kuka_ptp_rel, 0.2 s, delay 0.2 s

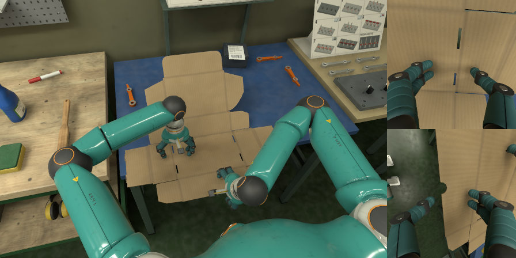R joints 112 35 -85 142 61 -100 129, 341 -25 857, 47 1 -88, 88 2 47, 64, tips 0 -41 145, 12 40 146, -12 39 147. L joints 103 55 -70 101 90 -90 -20, 503 110 870, 1 -1 -100, 0 100 -1, 72, tips 0 45 146, 12 -43 147, -12 -43 147. Torso joints 401. Base. Camera 24 181 1608, 60 -17 -78, -23 -97 3

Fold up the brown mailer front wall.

R: PTP_REL {A1 1.01, A2 0.87, A3 0.84, A4 -0.22, A5 -0.02, A6 -0.22, A7 -1.27}
R: GRIP(54.2)
L: PTP_REL {A1 -0.04, A2 0.06, A3 0.01, A4 -0.01, A5 0.01, A6 0.04, A7 -0.08}
L: GRIP(79.5)
L: SET_middle({middle_x 0.0, middle_y -1.1, middle_z -0.8})
